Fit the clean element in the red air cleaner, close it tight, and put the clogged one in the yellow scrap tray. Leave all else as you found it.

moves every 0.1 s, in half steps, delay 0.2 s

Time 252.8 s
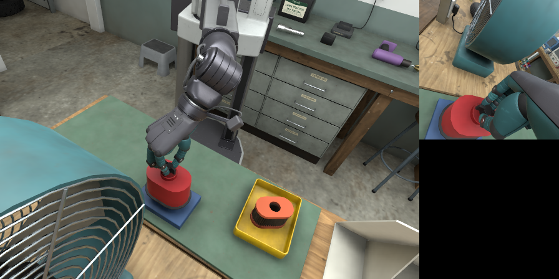C545 R497613342502600503414503449009t515535622i523559622m506559623r492529564l483531556e518563381

R498502500502538498500
R498502498500540498500
R498502500500540500500m499490495
R498502500502538500500
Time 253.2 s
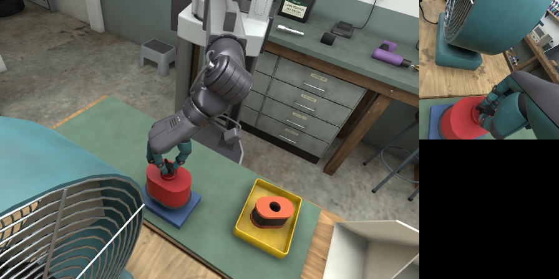C545 R497613341503600503403504475009t515535622i523559622m506559622r492529564l483531556e521563375

R498502500502538500500
R498502500502540498500
R498502500500540498500
R498500500500538500500
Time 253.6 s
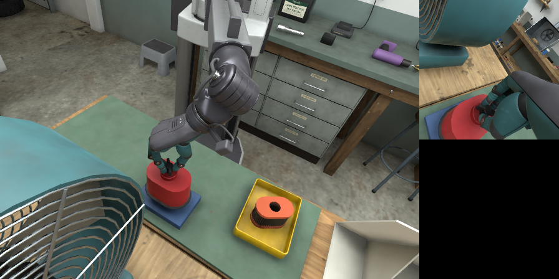C545 R497613341503600502400503503009t515535622i523559622m506559622r492529564l483531556e522563367

R498502502502538500500
R496502499502532498500
R496500499500522498500
R496500499500512500500
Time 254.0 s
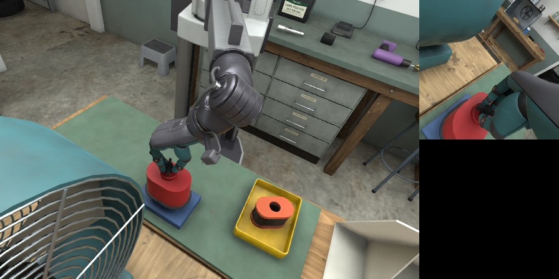C545 R497613341504600501405503531009t515535622i523559622m506558622r492529564l483531556e522563360

hold
hold
Rt502512496i500496499m500493497
Rt500504499i500499500m500498499r500500499
